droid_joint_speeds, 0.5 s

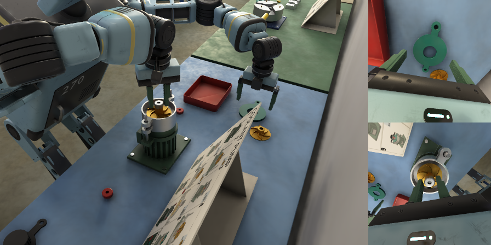R joints 154 17 -106 107 -61 77 129, 413 -25 190, 1 -1 -100, -72 -69 0, 32. L joints 124 41 -100 75 95 -85 -56, 612 307 57, -1 0 -100, 100 1 -1, 110. Torso joints 367. Base. Camera 793 -615 707, -34 68 -65, 88 47 3

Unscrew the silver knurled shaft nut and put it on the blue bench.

[0.05, -0.02, -0.06, 0.00, 0.04, -0.04, 0.46, 0.71, 0.00, 0.00, 0.00, 0.00, 0.00, 0.00, 0.00, 0.00, 0.000, 0.000, 0.000, 0.000]
